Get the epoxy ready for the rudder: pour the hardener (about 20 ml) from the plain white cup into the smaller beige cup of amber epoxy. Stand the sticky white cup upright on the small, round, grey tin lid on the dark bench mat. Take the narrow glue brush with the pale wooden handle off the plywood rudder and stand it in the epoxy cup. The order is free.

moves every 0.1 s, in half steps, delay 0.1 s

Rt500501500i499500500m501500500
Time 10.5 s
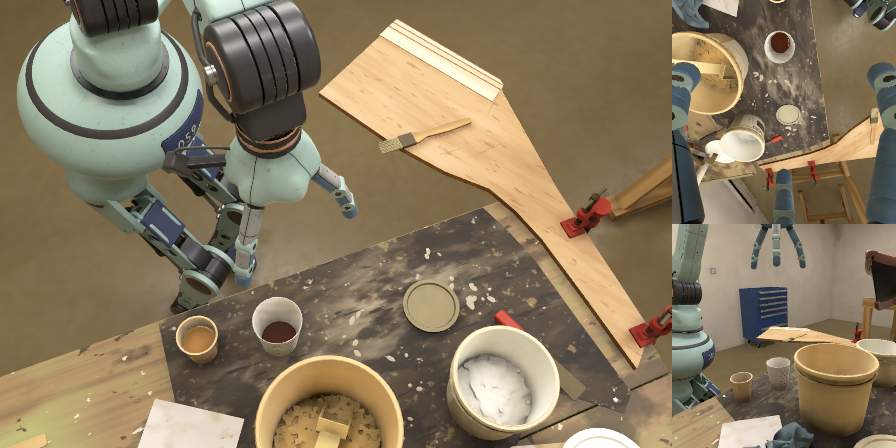C561 R487664347500600500539500592142t500418647i571541647m429541647e446604424

R500504500t500512500i490494500m510494500
R498512501
R497524499t500510499i491495499m509495499
R496538498t500507499i491495499m509495499
R495554496500502500500t500506500i492495500m508495500
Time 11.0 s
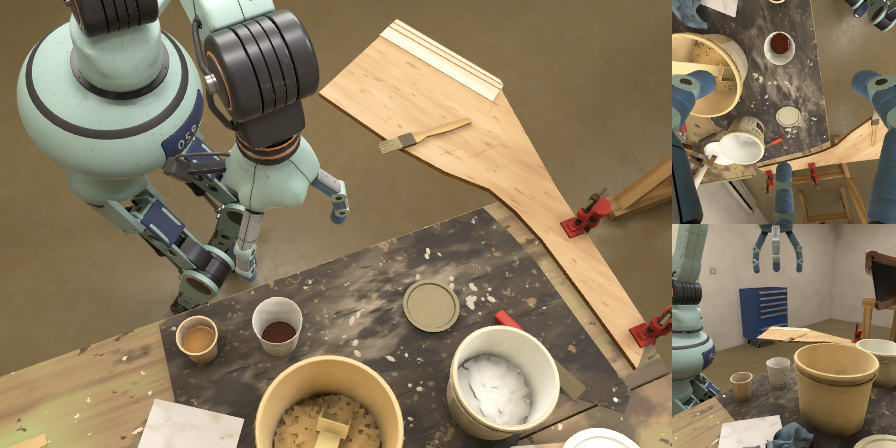C561 R487669347500600500539500592118t500432646i558533647m442533647e446604424

R494570494500504500500t500505500i496497500m504497500
R493576492500506500500t500501500i498499500m502499500
R494580490500506500500t500504501i487493500m513493500
R495578491500508500500t500502500i499500500m501500500
R494578494500510500500t500505500i494497500m506497500
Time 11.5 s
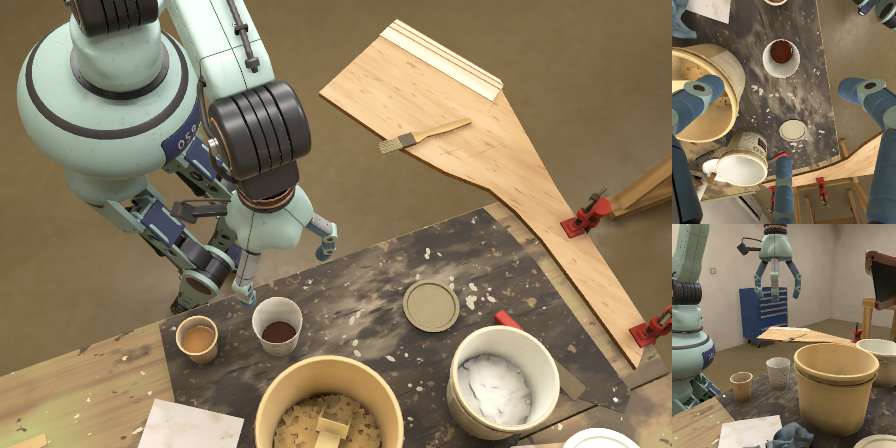C561 R485689345500600501544499590098t500439647i547527647m453527647e448606420

R495580499498510501500t500501500i505503500m495503500
R496582500497510499500
R497584499499510498500t500499500
R499580498500510500500
R501574502500508500500
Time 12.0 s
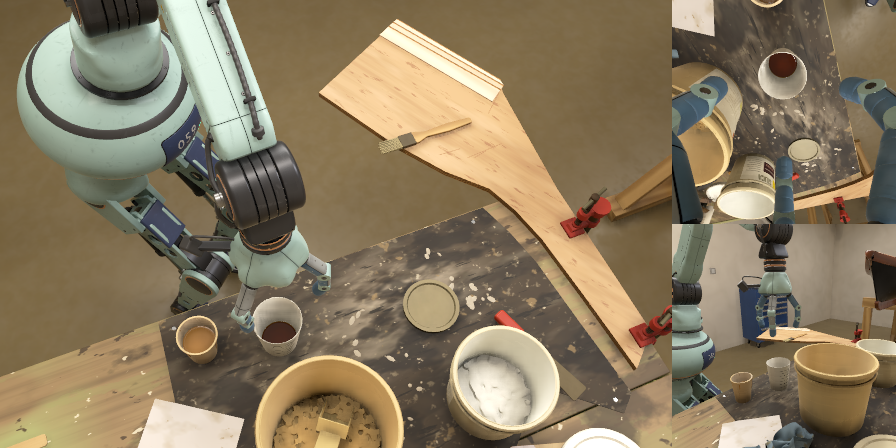C561 R484712344500600500552500585104t500440647i552530647m448530647e451610414

R502558503
R499542503500502500500
R499522498500502500500
R499512498
hold
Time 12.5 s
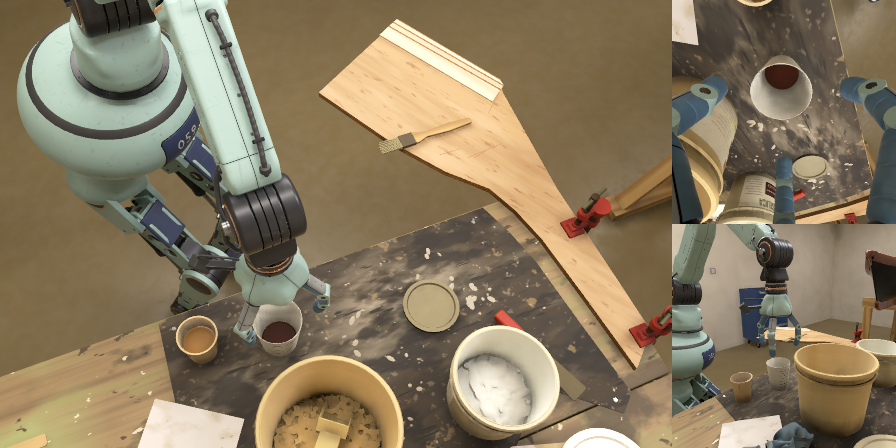C561 R484722345500600501554500584104t500440647i552530647m448530647e453613411

hold
R500500500t500503500m500499500
R499506498t500507500i496498500m504498500
R499512498
R499526498t500503500i496498500m504498500
R501538497i496497500m504498500
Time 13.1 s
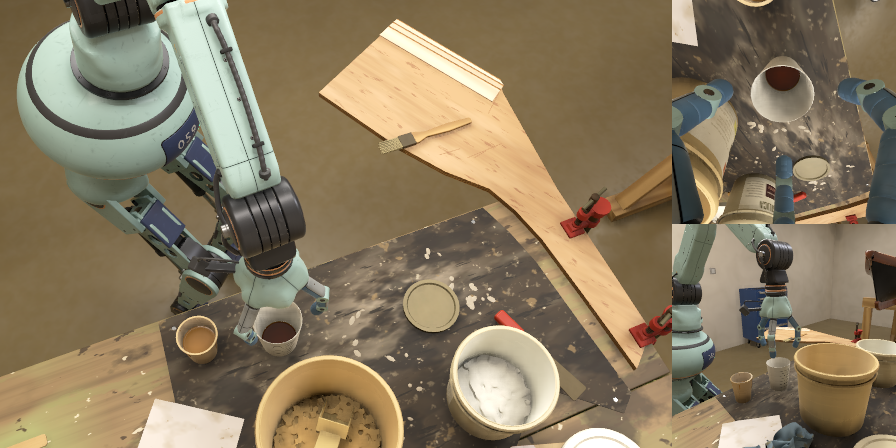C561 R484723344500600500554500584096t500446647i549528647m451528647e453614410

R504552495m503498500
R505556497t500498500i499499500m501499500
R504556500t500507499i489494499m511494499
R503548501t500503500i499500500m501499500
R500534500t500509500i490494499m510494499
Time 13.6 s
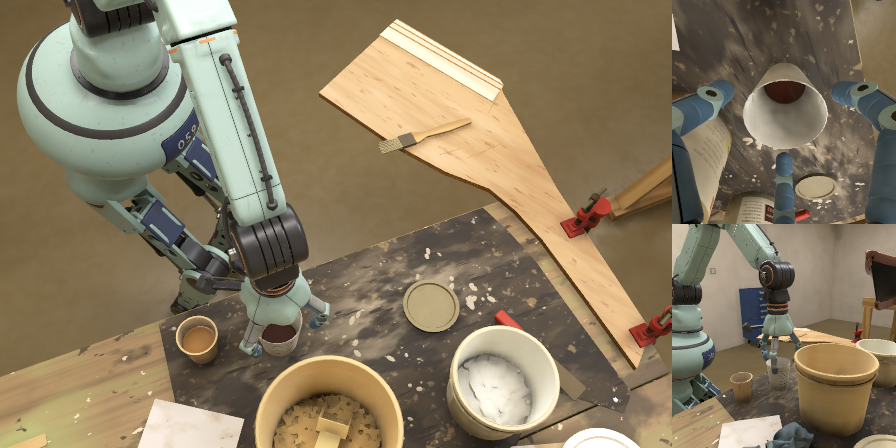C561 R485738344500600501554499584083t500448646i542524646m458524646e457621404

R499520498t500499500i504502500m496502500
R499508498
Rt500496500
Ri503502500
hold
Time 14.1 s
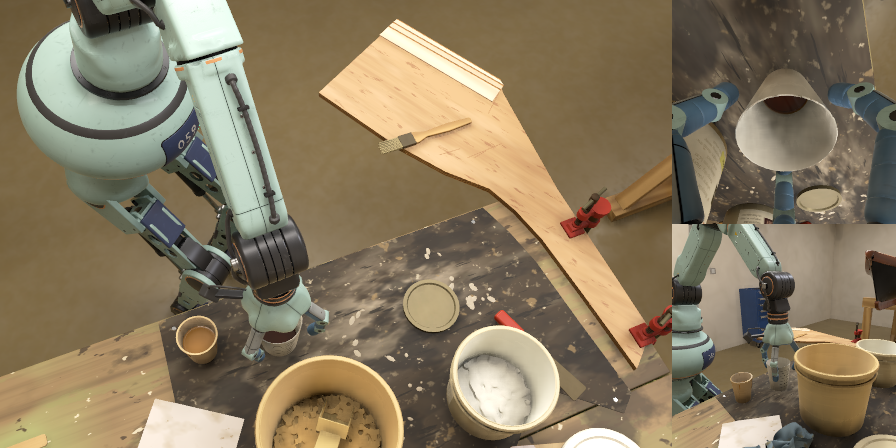C561 R485741344500600500554500584087t500448647i544525646m456525646e457622403

Rt500505500i496497500m504497500
Ri496497500
Rt500505500i496498500m505498500
Rt500505500i495498500m505498500
Rt500505500i496498500m504498500
Rt500505500i496498500m504497500
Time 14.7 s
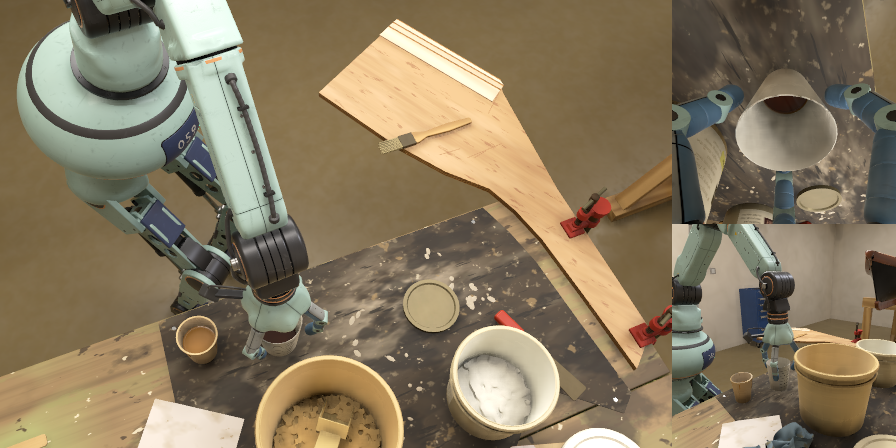C561 R485741344500600500554500584074t500455647i539523647m461523646e457622403

Rt500505500i496497500m504497500
Rt500505500i496497500m504498500
Rt500505500i496497500m504498500
Rt500501500i499499500m501500500
Rt500504499i495497499m505497499
Rt500507498i490495498m509494498
hold
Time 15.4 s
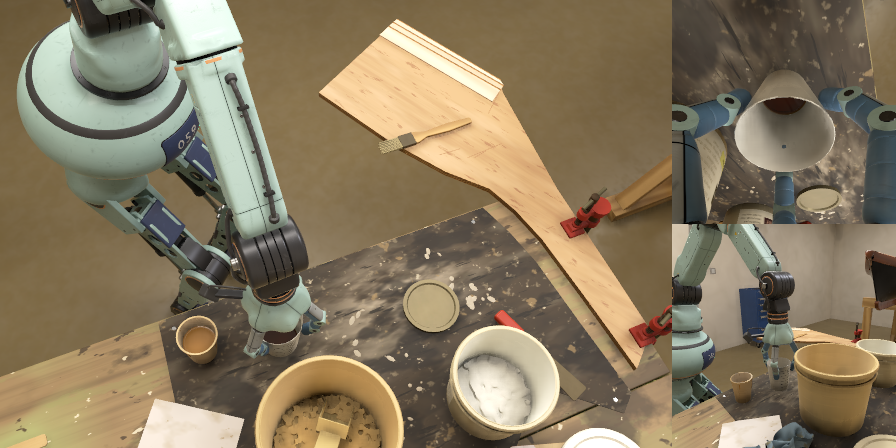C561 R485741344500600500554500584064t500461647i535521647m466520647e457622403

Ri491495498m508495498
hold
hold
R499496498
R499492498
R499482498
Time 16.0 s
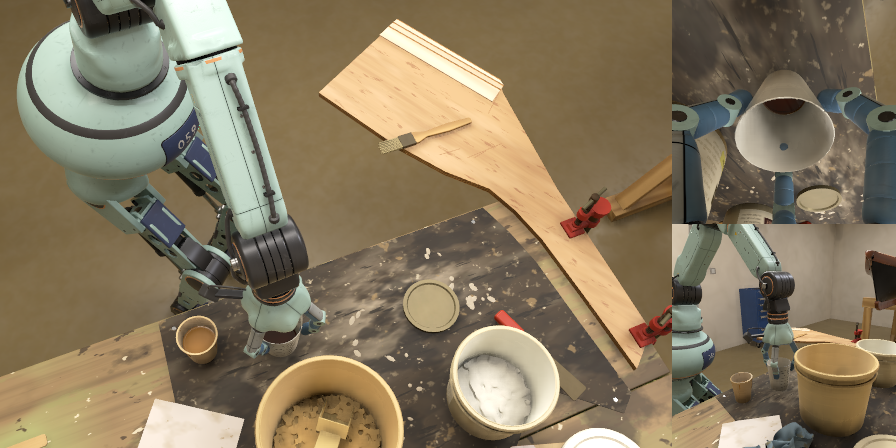C561 R485741343500600500554500584062t500462646i534520646m466519646e457622403

R498472497
R495464496
R491460494498500501500
R488456491495500503500
R482454490490500506500
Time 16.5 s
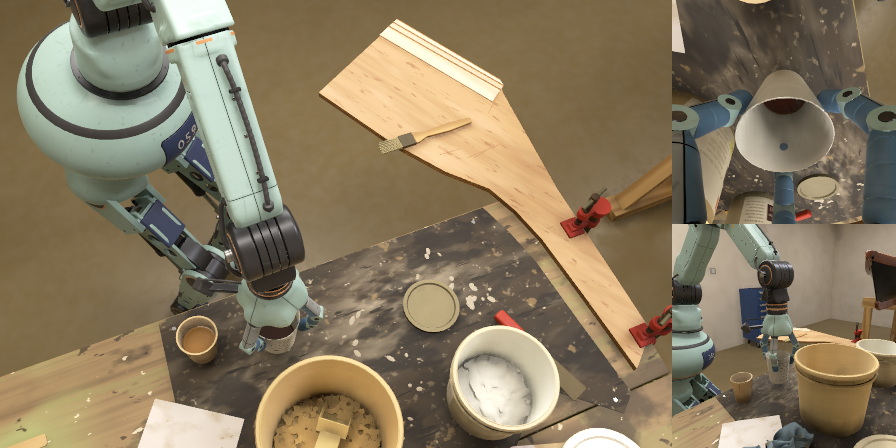C561 R483732342500600499554501584062t500462646i534520646m466519646e454617407

R478458487483500510500i493494498m508496498
R477466486481500514500
R476474484477500516500
R477482481477500516500
R477486486477500516500
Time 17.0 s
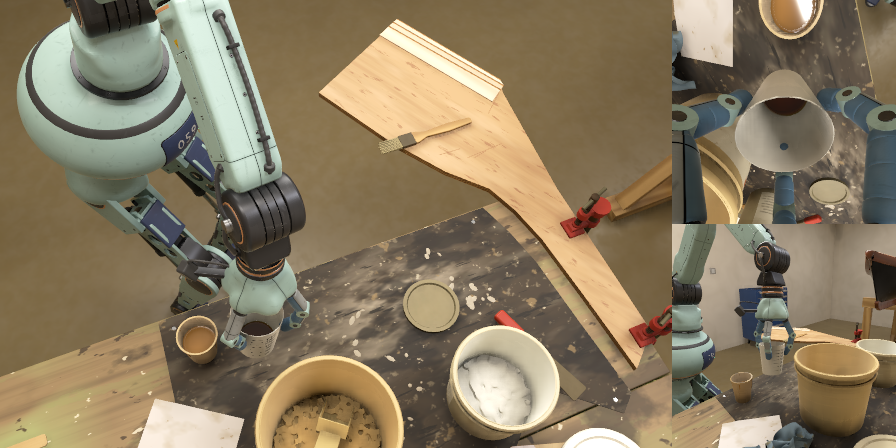C561 R477723338489598482553521582062t500462646i535519646m467519646e453612414

R477488486475500517500
R478490487476500514500
R479494489476500514500
R479496489477500516500
R479496489477500516500
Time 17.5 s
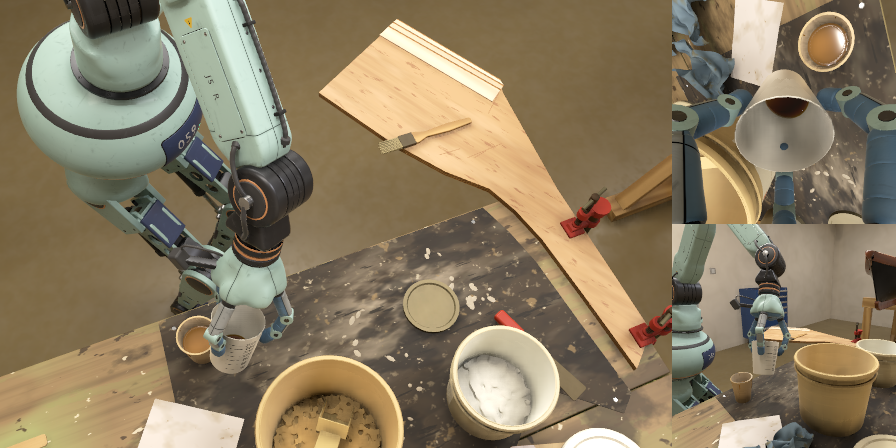C561 R470720334475589462548545575062t500462646i535519646m467519646e453610417

R479500489476500514500i491496498
R476502491474500516500
R477504493477500516500
R477506493477500516500
R474508492474500516500
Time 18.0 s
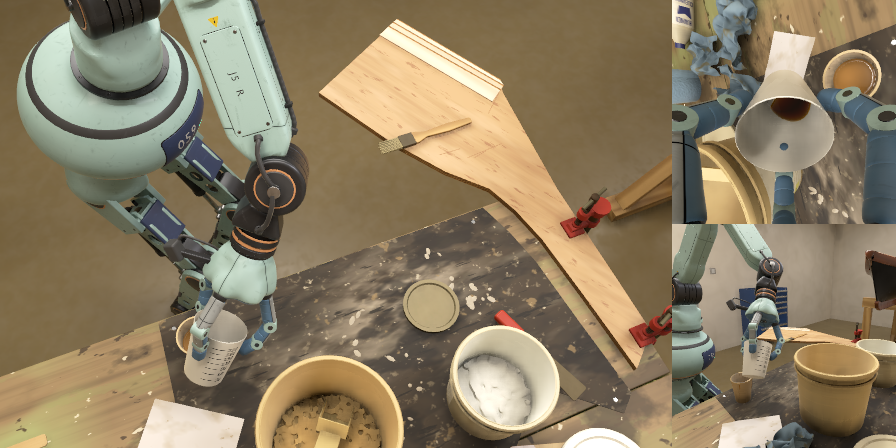C561 R464720331464575444540566563062t500462646i534520646m467519646e456611417

R472512492474500516500
R470514493476500514500
R469516495478500513500
R466520497479500512500
R465524500482500513500
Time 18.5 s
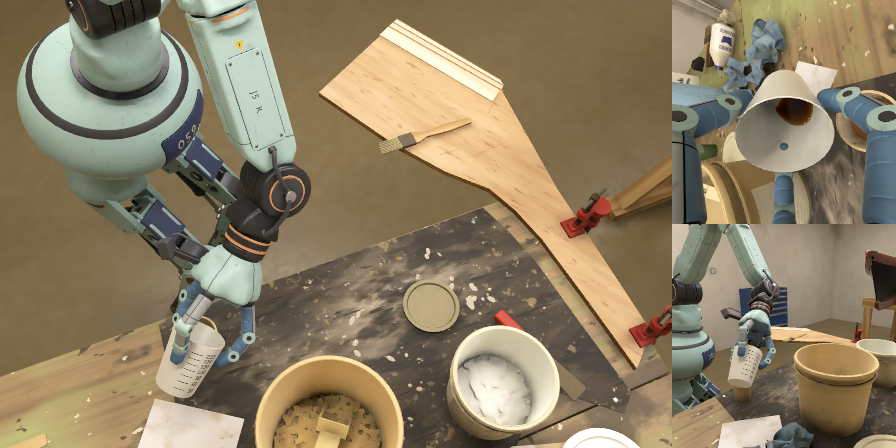C561 R456723328455555430530583547062t500462646i534520646m467519646e460616413

R469520503488500507500
R477516505493500504500
R483512506i492495498m507495499
R490508506498502501500
hold
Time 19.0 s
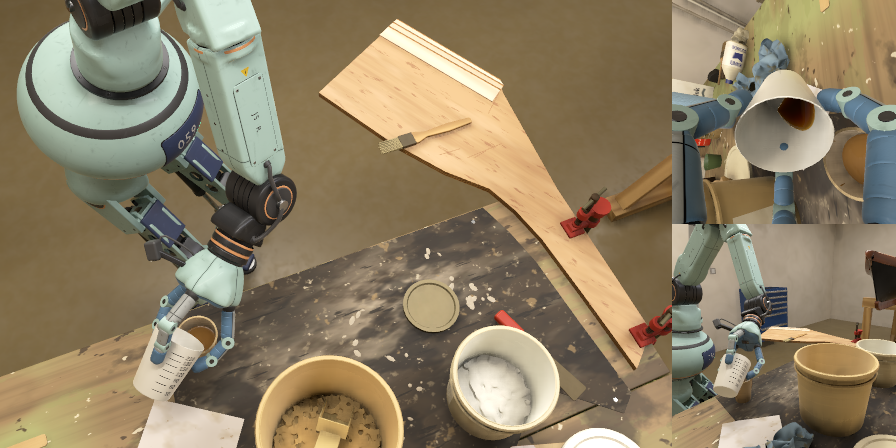C561 R449727329452547426526588540062t500462646i534520646m467519646e462620409

hold
hold
R501500502497500502500
R502502503493500504500
R503504505491500508500
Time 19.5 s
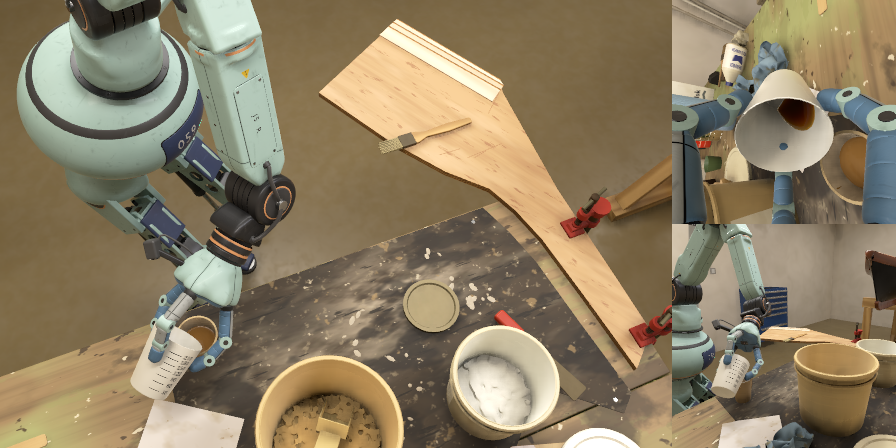C561 R449728330451545425525589538062t500462646i534520646m466519647e463621409

R503504505489500509500
R503502505488500507500
R504502507488500507500
R503502505490500506500
R502502503491500505500
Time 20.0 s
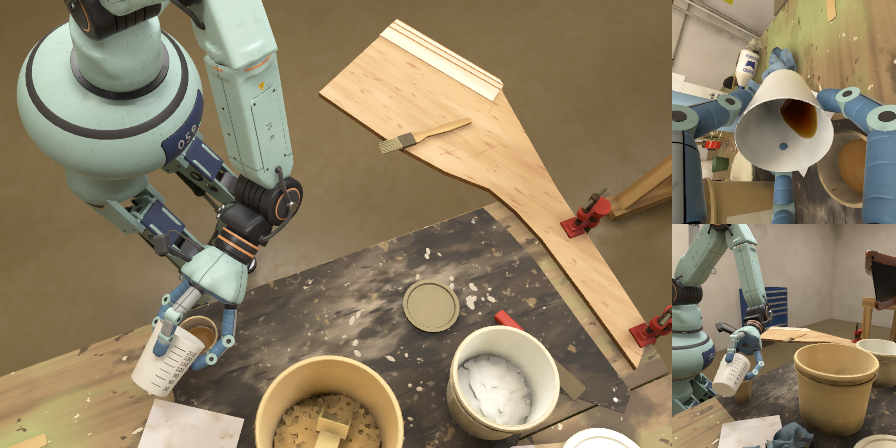C561 R450728331449534421518594529062t500462646i534520646m466519647e467626407

R501502502491500505500
R501500502491500505500
R501500502493500504500
R500500504491500505500
R502500503491500505500
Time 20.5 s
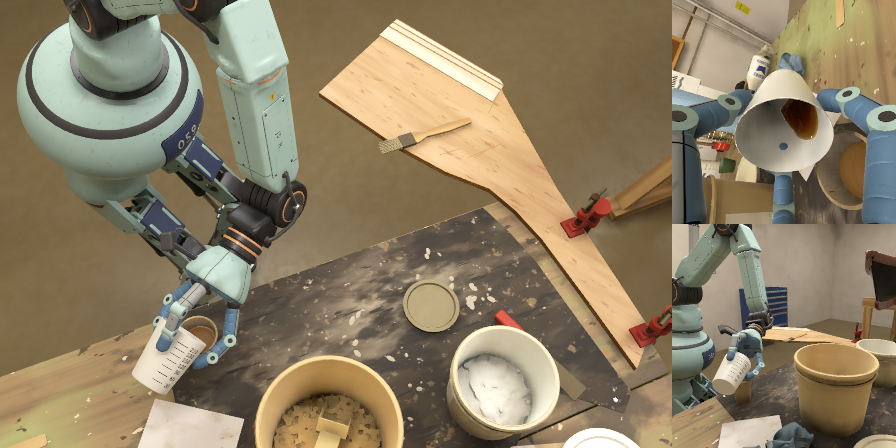C561 R450728332447526419514597522062t500462646i534520646m466519647e470629406

R504502502491500505500
R503502501492500507500
R501502502492500507500
R501500502493500504500
R501498502493500504500
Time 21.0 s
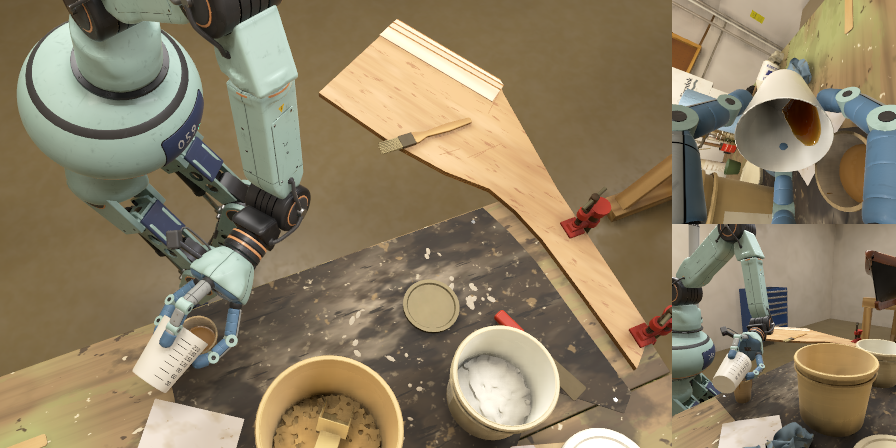C561 R450728332446517417509599514062t500462646i534520646m466519647e473634404

R502498503491500505500
R502500503491500505500
R501500502491500505500
R501498502491500505500
R502498503491500505500
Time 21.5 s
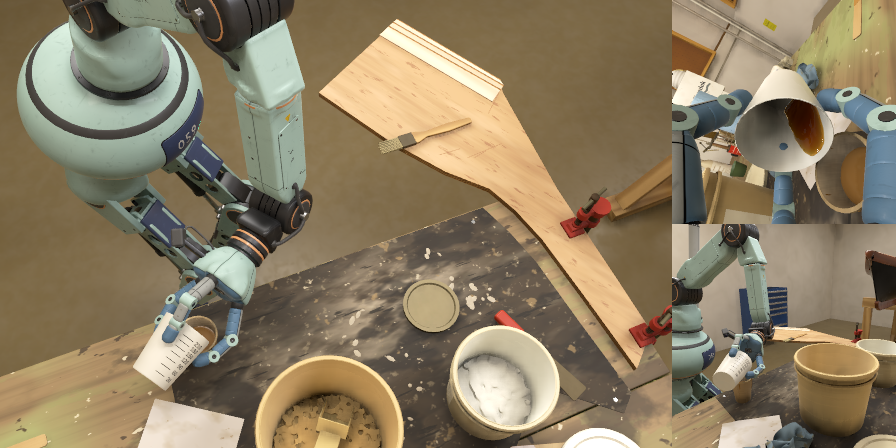C561 R451727333446508417505600507062t500462646i534520646m466519647e476638403

R502500503491500505500
R502500503490500506500
R502498503488500507500
R502498503488500507500
R504498502489500509500
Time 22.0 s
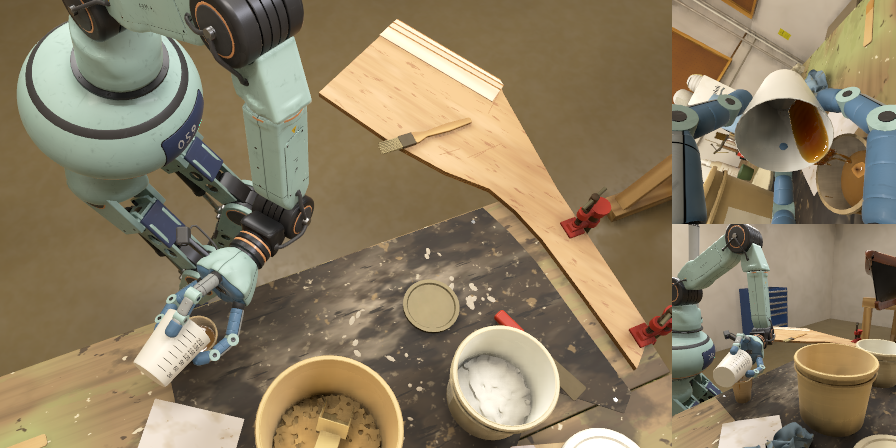C561 R451727334445498416499600498062t500462646i534520646m466519647e478643401

R504498502489500509500
R502498503488500507500
R503500505488500507500
R503502505488500507500
R502502503488500507500
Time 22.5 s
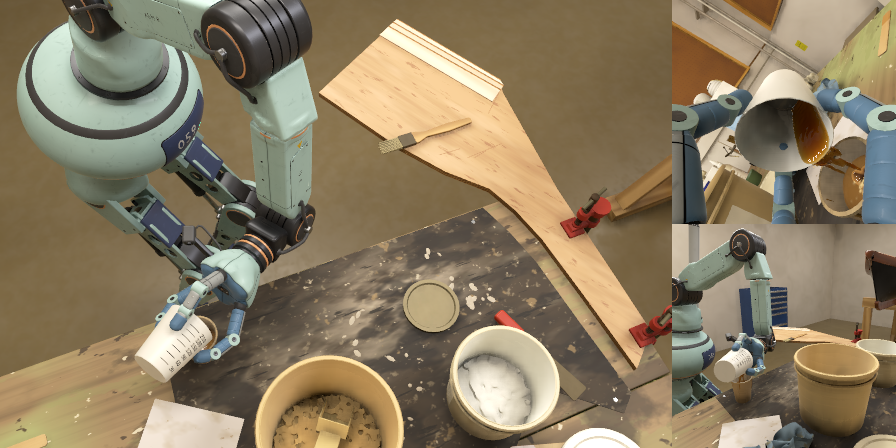C561 R452726335446485417492599487062t500462646i534520646m466519647e481650399

R502500503488500507500
R500500504490500506500
R500500504491498505500
R501500502i493494499m508496498
R500500500498500501500
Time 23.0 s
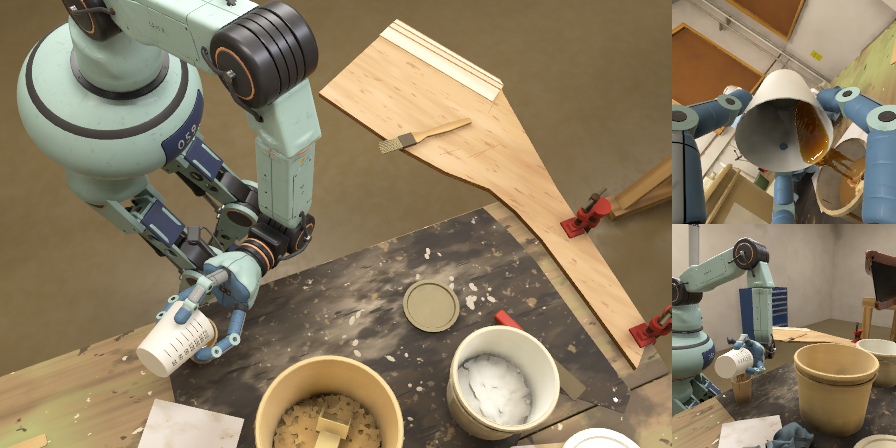C561 R453726336448475419486597478062t500462646i534520646m466519647e482655398

R500500500
hold
hold
hold
hold
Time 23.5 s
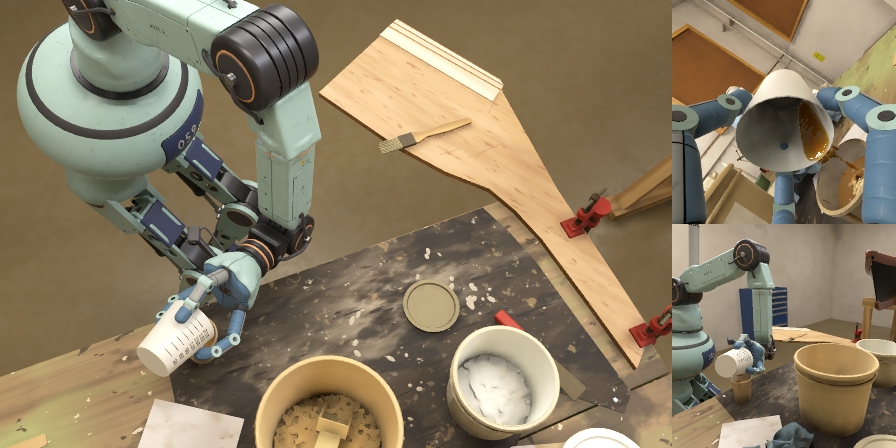C561 R453726336447474419486597478062t500462646i535519647m467519646e482656398

Ri491495498m507495498
hold
hold
hold
hold
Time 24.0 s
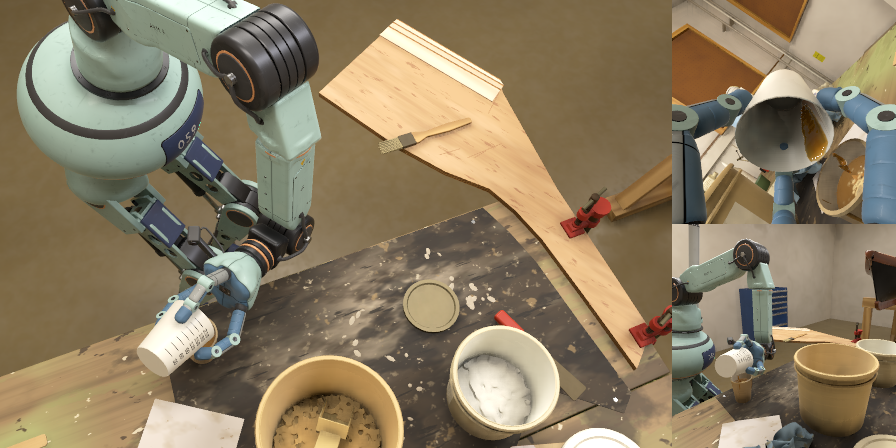C561 R453726336447474419486597478062t500461646i535519647m467519646e482656398

hold
hold
hold
hold
hold
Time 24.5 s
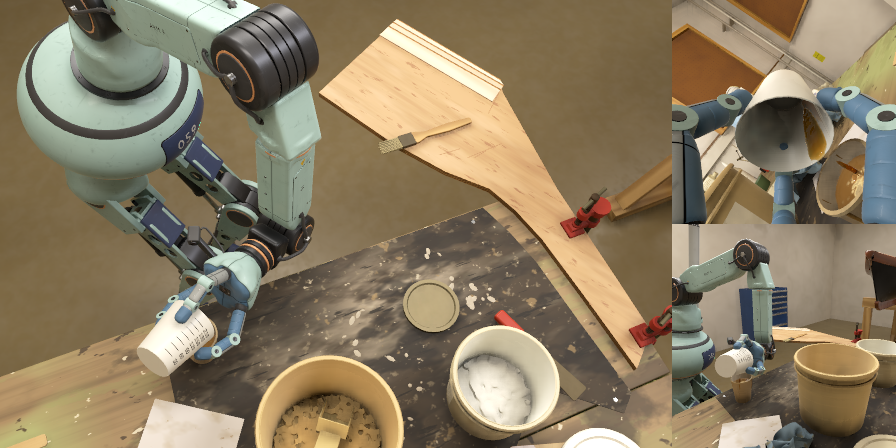C561 R453726336447474419486597478062t500461646i535519647m467519646e482656398

hold
hold
hold
hold
hold
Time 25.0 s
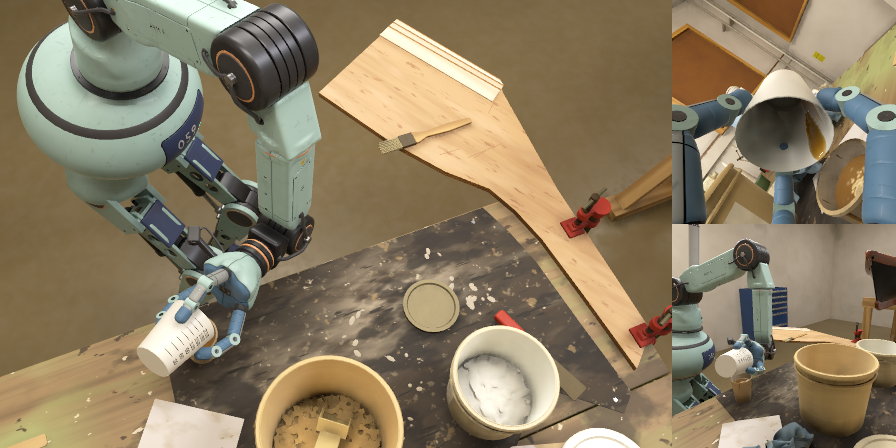C561 R453726336447474419486597478062t500461646i535519647m467519646e482656398

hold
hold
hold
hold
hold
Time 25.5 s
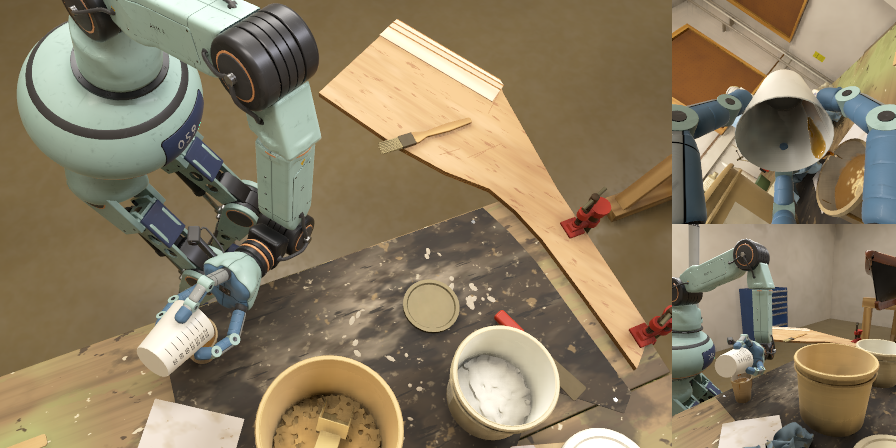C561 R453726336447474419486597478062t500461646i535519647m467519646e482656398

hold
hold
hold
hold
hold
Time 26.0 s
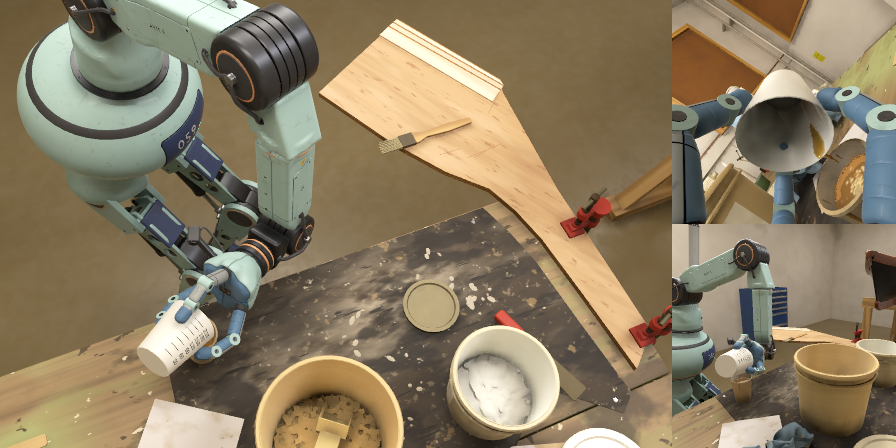C561 R453726336447474419486597478062t500461646i535519647m467519646e482656398

hold
hold
hold
hold
hold
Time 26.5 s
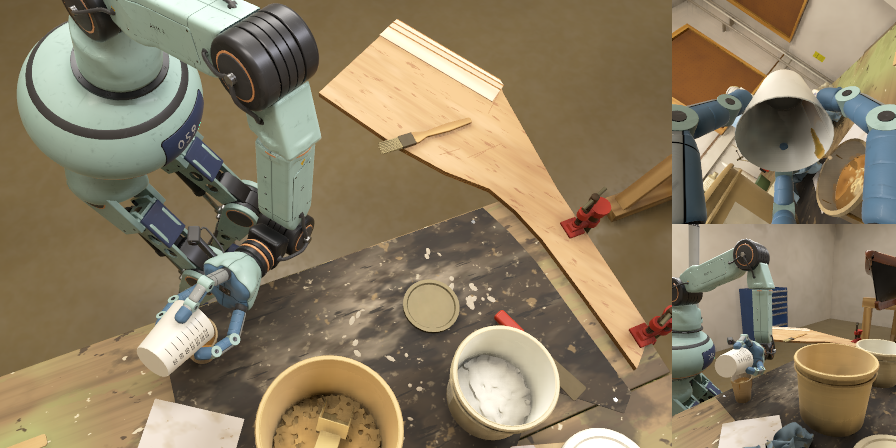C561 R453726336447474419486597478062t500461646i535519647m467519646e482656398

Ri491496498m506494498
hold
hold
hold
Ri493495498m508496498
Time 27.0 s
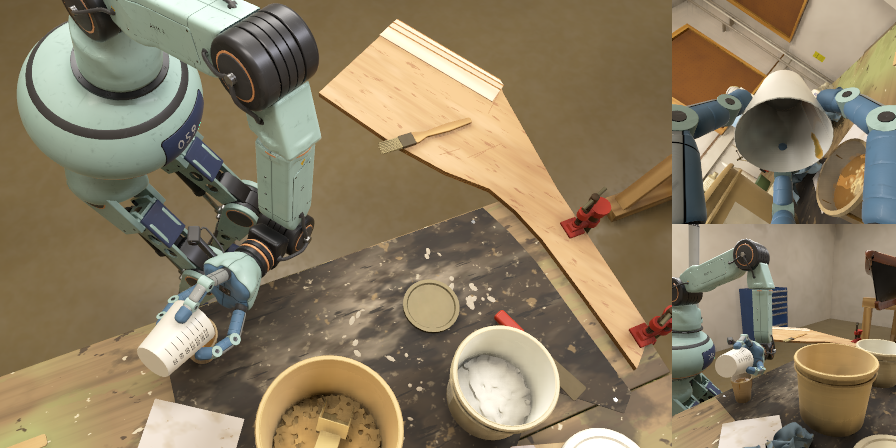C561 R453726336447474419486597478062t500461646i534520646m466518646e482656398

hold
hold
hold
hold
hold
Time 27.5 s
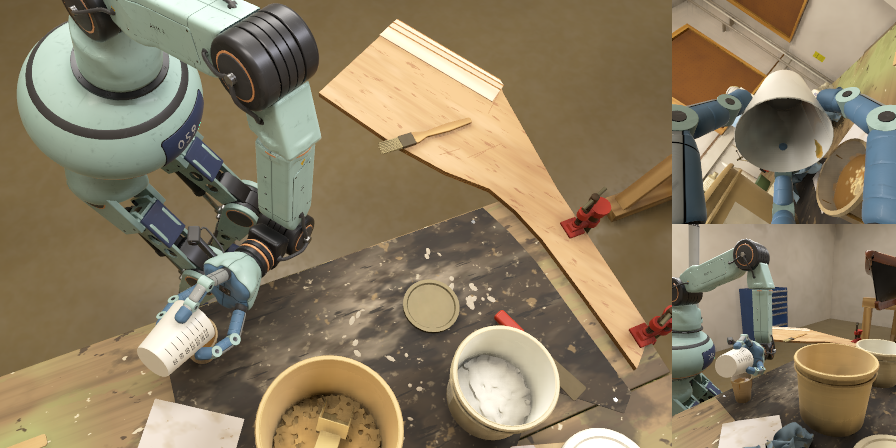C561 R453726336447474419486597478062t500461646i534520646m466518646e482656398

hold
hold
hold
hold
hold
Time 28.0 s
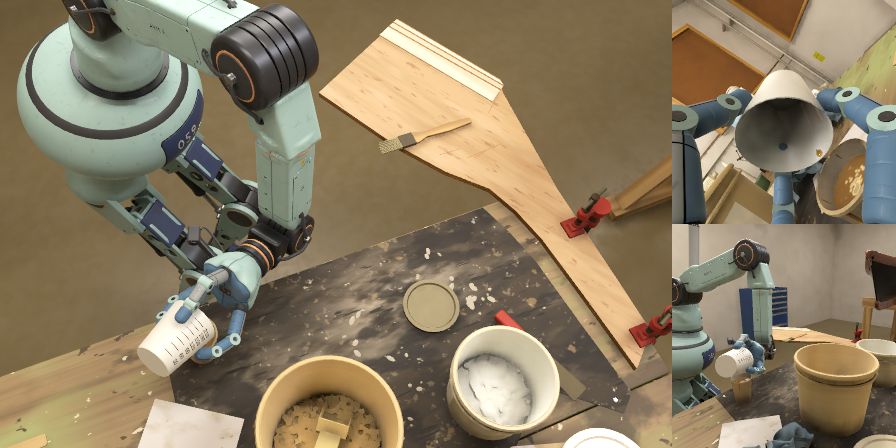C561 R453726336447474419486597478062t500461646i534520646m466518646e482656398

hold
hold
hold
hold
hold
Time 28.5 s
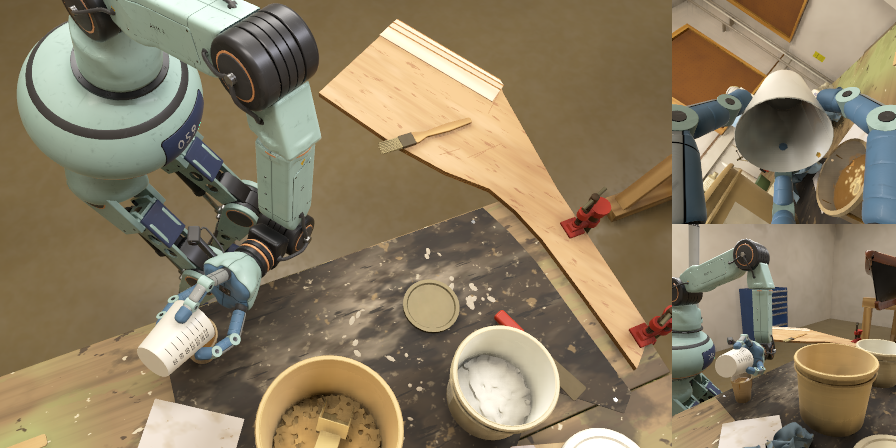C561 R453726336447474419486597478062t500461646i534520646m466518646e482656398

Ri493494498m508496498
hold
hold
hold
hold
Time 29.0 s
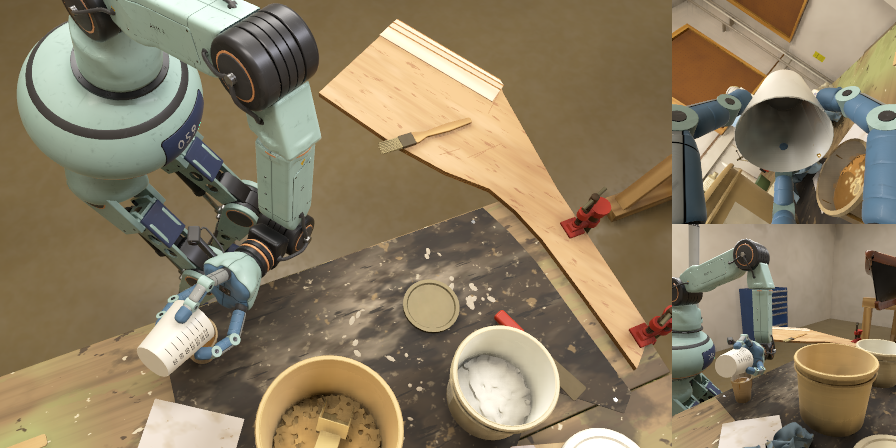C561 R453726336447474419486597478062t500461646i535519646m467519646e482656398

hold
hold
hold
hold
hold
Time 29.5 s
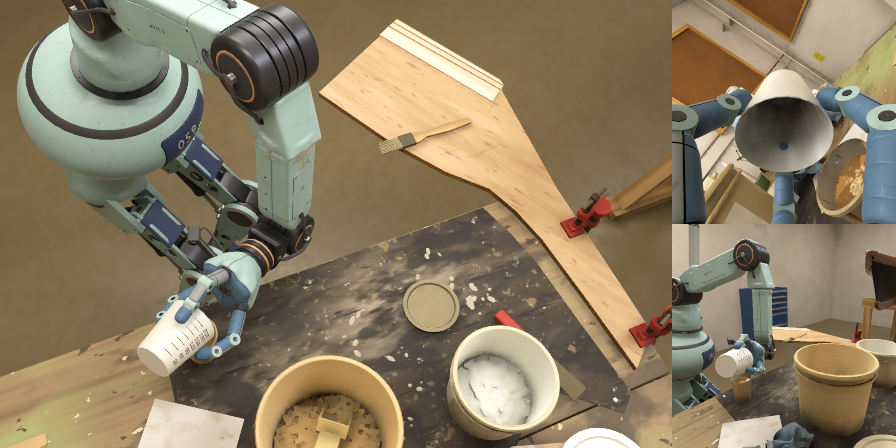C561 R453726336447474419486597478062t500461646i535519646m467519646e482656398

hold
hold
hold
hold
hold
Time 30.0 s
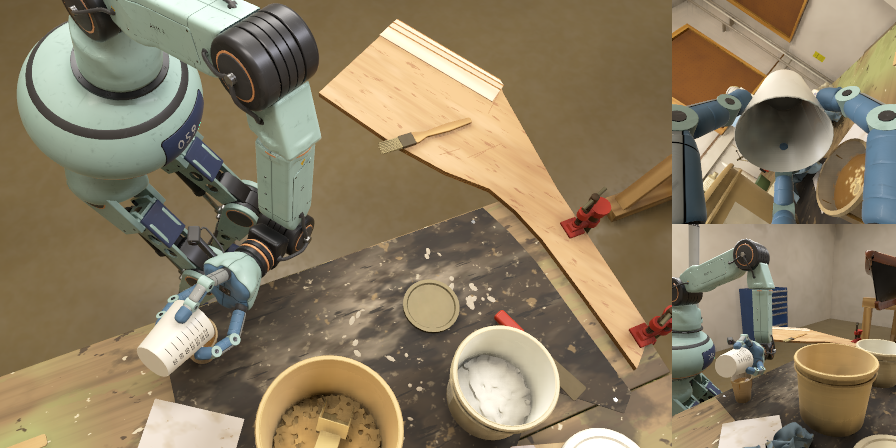C561 R453726336447474419486597478062t500461646i535519646m467519646e482656398

hold
hold
hold
hold
hold
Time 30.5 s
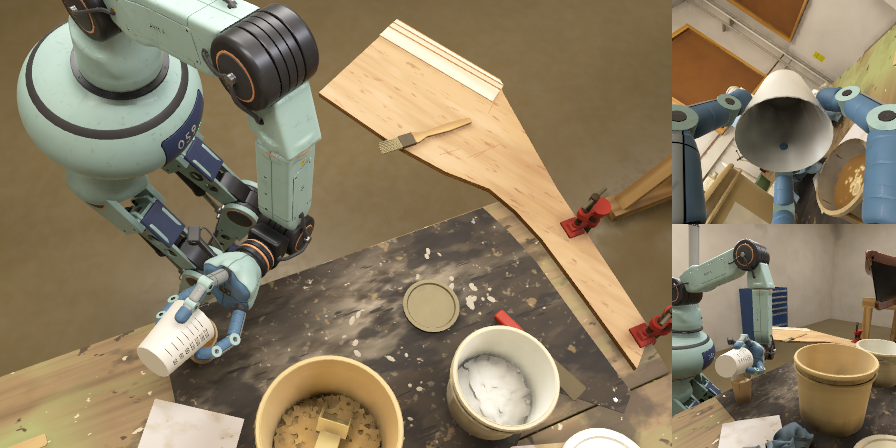C561 R453726336447474419486597478062t500461646i535519646m467519646e482656398

Ri492496498m507495498
hold
hold
hold
hold
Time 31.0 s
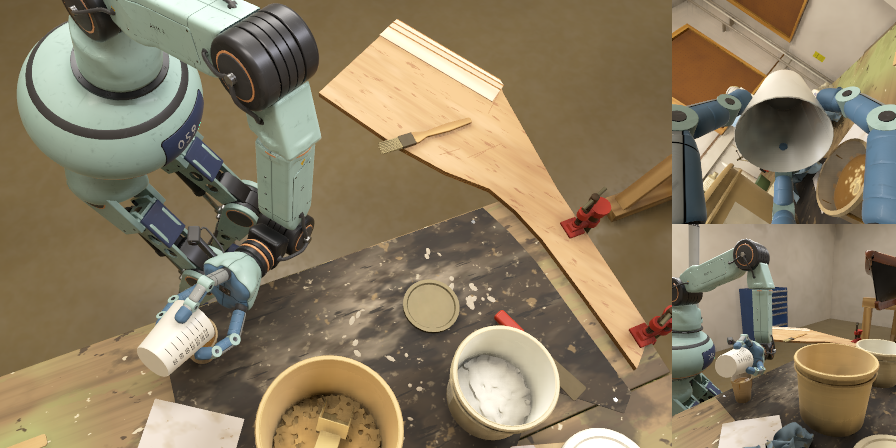C561 R453726336447474419486597478062t500461646i534520646m467519646e482656398

hold
hold
hold
hold
hold
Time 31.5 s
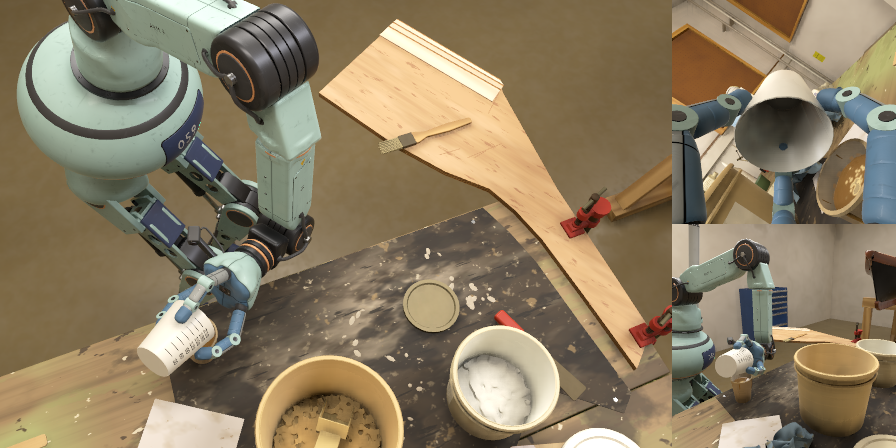C561 R453726336447474419486597478062t500461646i534520646m467519646e482656398

hold
hold
hold
hold
hold
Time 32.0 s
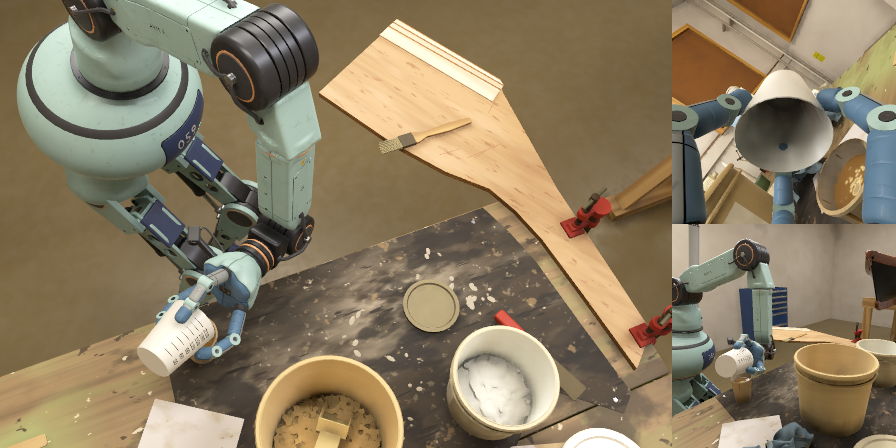C561 R453726336447474419486597478062t500461646i534520646m467519646e482656398

hold
hold
hold
hold
hold
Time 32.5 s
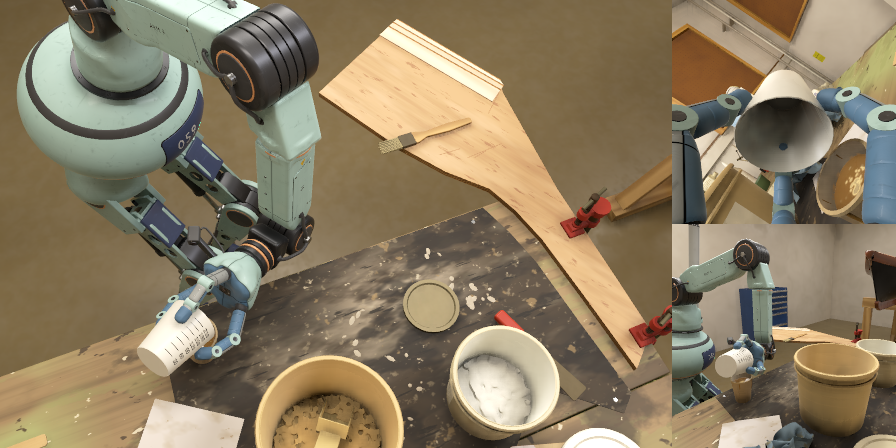C561 R453726336447474419486597478062t500461646i534520646m467519646e482656398

hold
hold
hold
hold
hold
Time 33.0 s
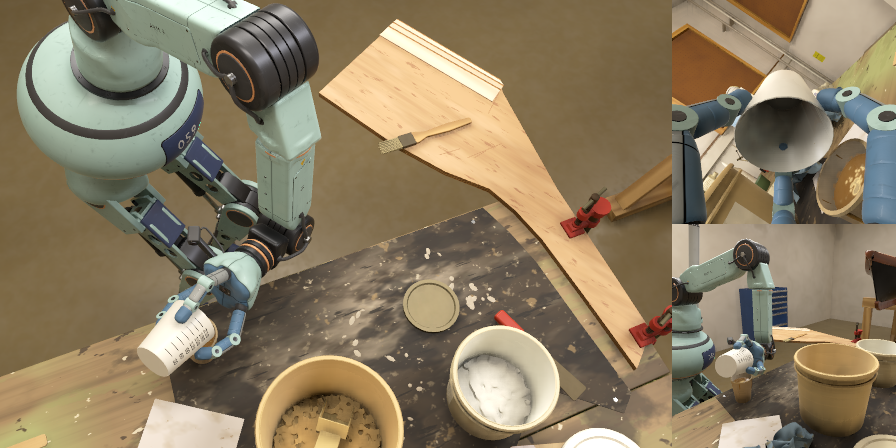C561 R453726336447474419486597478062t500461646i534520646m467519646e482656398

R500500500502500499500
R501498497503500498500
R500498496509500495500
R497500495512500493500
R495500496517500490500
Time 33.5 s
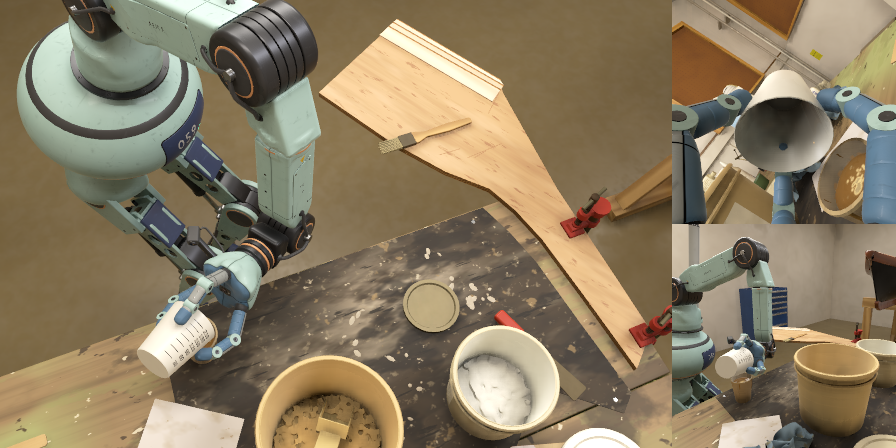C561 R453726335447479418489598483062t500461646i534520646m467519646e481652399

R495500496521500488500
R497500495524500486500
R496498493526500484500
R495496491525502483500
R495494491526502482500
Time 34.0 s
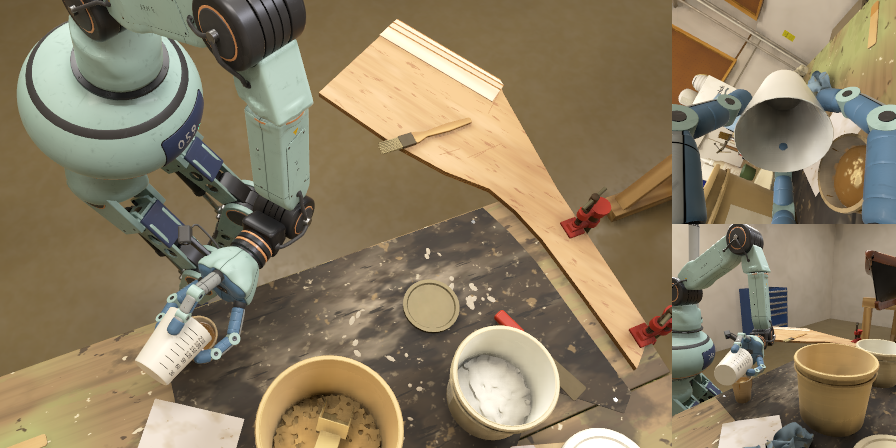C561 R451726333446503416501600503062t500461646i534520646m467518646e476638403

R496494493527500483500
R496494493527500483500
R495494491526500482500
R495490491526500482500
R496484493527500483500
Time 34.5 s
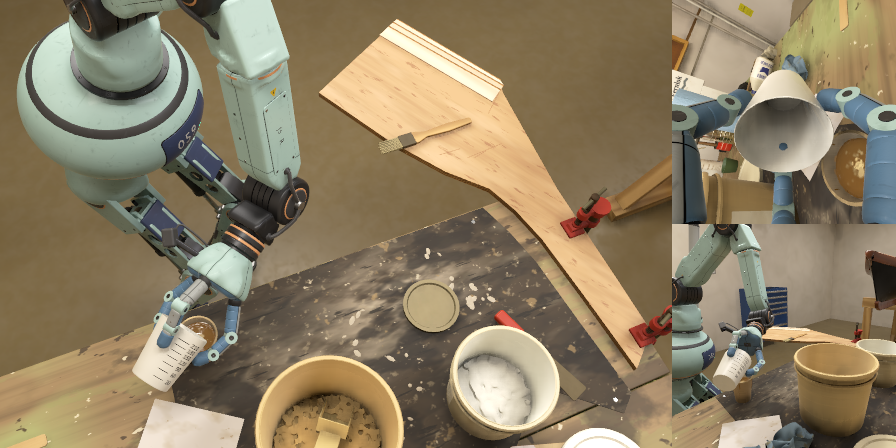C561 R450726331448532420517595526062t500461646i534520646m467518646e466623409

R497478495527500483500i492494498m507496499
R500472500527500483500
R505468504526500482500
R511468510526500482500
R518470515527500483500
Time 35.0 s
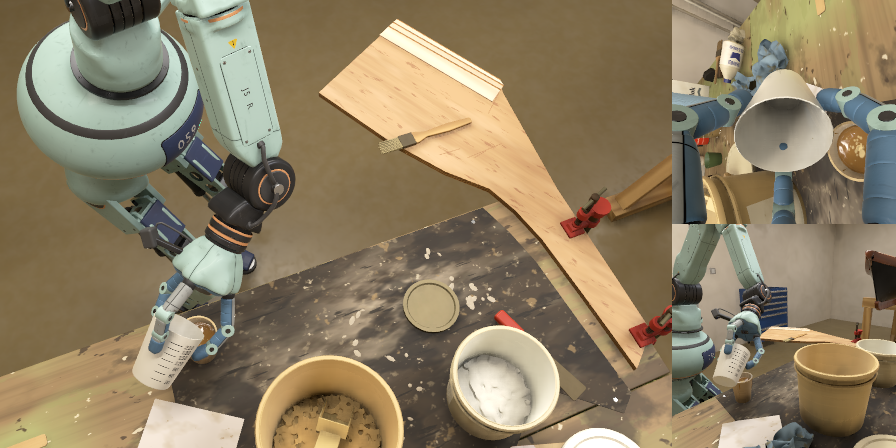C561 R451720332455558432532582548062t500461646i534519646m467519646e455610418

R526476517526500484500
R533480520526500484500
R540484523527500483500
R546488526526500482500
R553492529526500482500
